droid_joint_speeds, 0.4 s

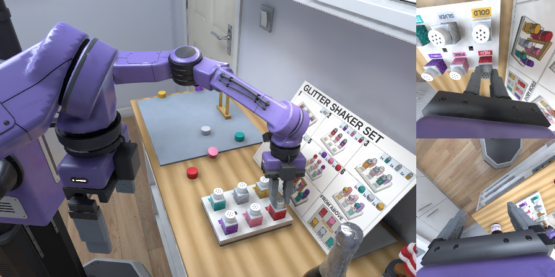R joints 169 65 48 124 -3 -128 98, 334 -261 323, 0 0 -100, 0 100 0, 94. L joints 95 10 78 55 -47 -88 -12, 626 16 85, 3 -20 -98, 99 16 0, 24. Torso joints 730. Base. Camera 490 -527 654, -7 81 -59, 100 9 1

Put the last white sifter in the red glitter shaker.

[0.00, 0.00, 0.00, 0.00, 0.00, 0.00, 0.00, 0.00, 0.00, 0.00, 0.00, 0.00, 0.00, 0.00, -0.01, 0.59, 0.000, 0.000, 0.000, 0.000]
